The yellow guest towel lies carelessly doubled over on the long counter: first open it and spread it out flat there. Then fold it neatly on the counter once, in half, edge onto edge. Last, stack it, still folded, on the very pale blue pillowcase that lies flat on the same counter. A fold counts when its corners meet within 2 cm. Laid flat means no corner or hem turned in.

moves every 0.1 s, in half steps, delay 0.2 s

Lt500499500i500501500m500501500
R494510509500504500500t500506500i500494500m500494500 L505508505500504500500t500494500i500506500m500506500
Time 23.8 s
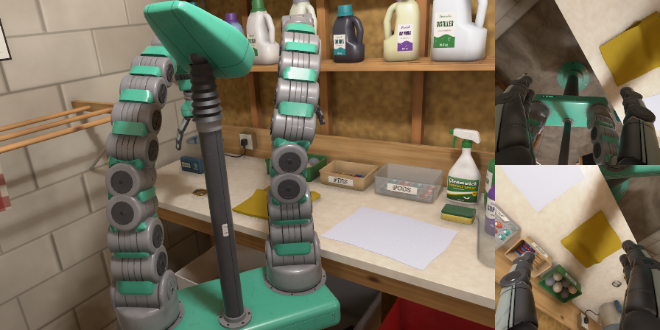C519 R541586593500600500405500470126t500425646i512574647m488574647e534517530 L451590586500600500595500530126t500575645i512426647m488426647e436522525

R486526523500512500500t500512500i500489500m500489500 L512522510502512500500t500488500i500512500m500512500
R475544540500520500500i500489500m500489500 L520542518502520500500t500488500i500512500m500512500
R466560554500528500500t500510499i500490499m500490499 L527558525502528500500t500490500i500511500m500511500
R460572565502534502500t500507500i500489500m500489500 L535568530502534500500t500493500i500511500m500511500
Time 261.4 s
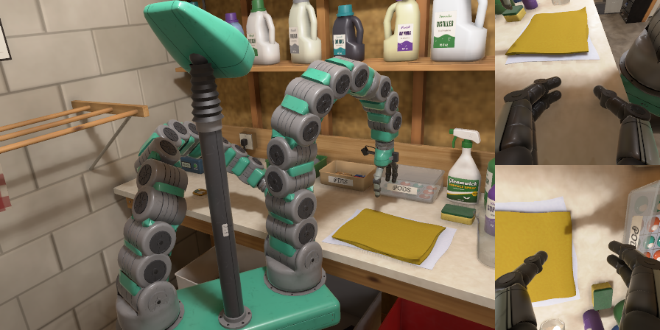C519 R608638571504599511565489575091t500445646i512554647m488554647e566535527 L531658565567556451435512425048t500533645i512468647m488468646e442582570

R541446443499500504500
R541452443497500505500
R535464452497500505500
R526476466
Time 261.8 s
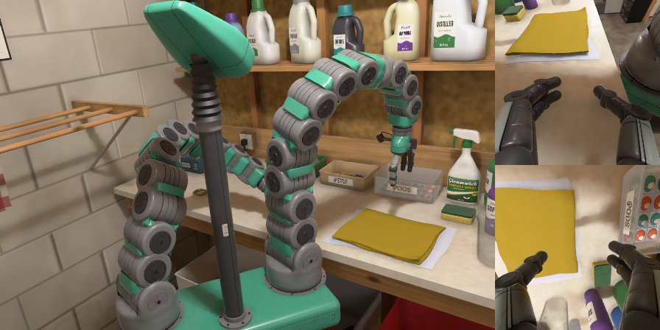C519 R617625559501599511565491575091t500445646i512554647m488554647e569532516 L531658565567556451435512425048t500533645i512468647m488468646e442582570

R515488483
R507496493
R502500498
hold
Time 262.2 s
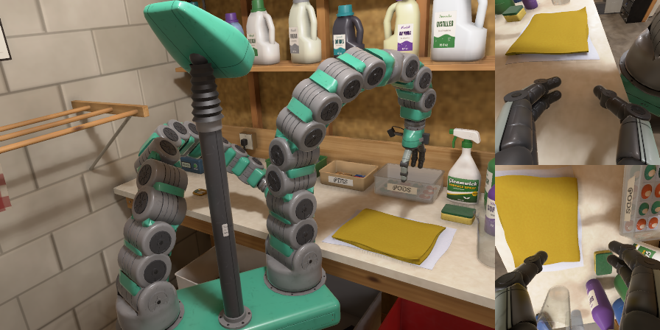C519 R621622554500599511565492575091t500445646i512554647m488554647e571531513 L531658565567556451435512425048t500533645i512468647m488468646e442582570

hold
L490500510498500498500
R500500500500500502500 L477498525495500497500
L463498540493500495500
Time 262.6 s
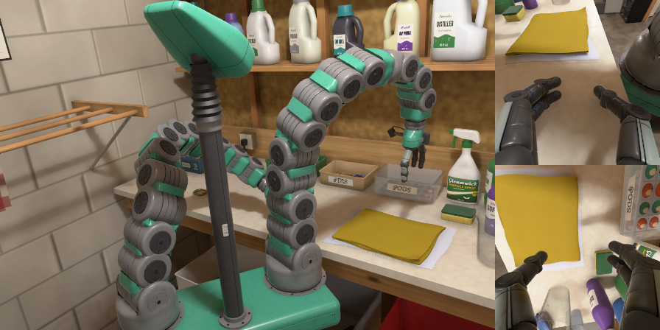C519 R621622554500599510565492575091t500445646i512554647m488554647e571531513 L530658566567556451435511425048t500533645i512468647m488468646e441583571

L453500548491500494500
L446500556489500494500
L443498560489500494500
L446498558490502492500e482524534
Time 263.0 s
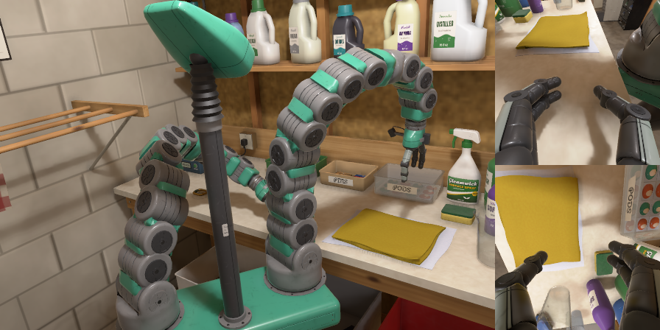C519 R621622554499599511565493575091t500445646i512554647m488554647e572532513 L520657577570549448436509424048t500533645i512468647m488468646e435587576

L450498555490502492500
L460500543491502496500
L471498530495500497500
L485500515
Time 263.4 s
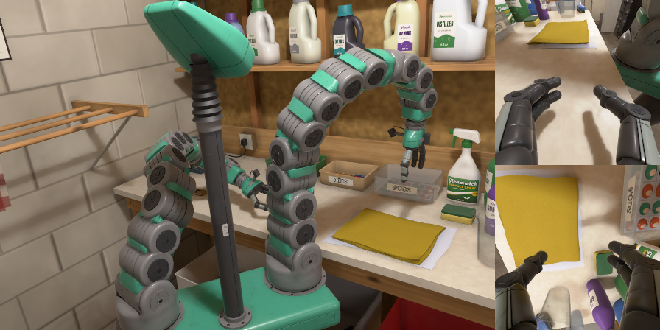C519 R621622554499599511565492575091t500445646i512554647m488554647e572532513 L509656588571542444436507423048t500533645i512468647m488468646e432593582

hold
L500500500498500500500
hold
hold
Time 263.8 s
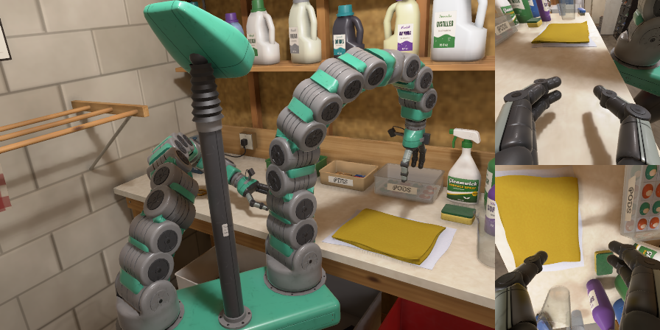C519 R621622554499599511565493575091t500445646i512554647m488554647e572532513 L507656590572541444436506423048t500533645i512468647m488468646e431594583

hold
hold
hold
hold
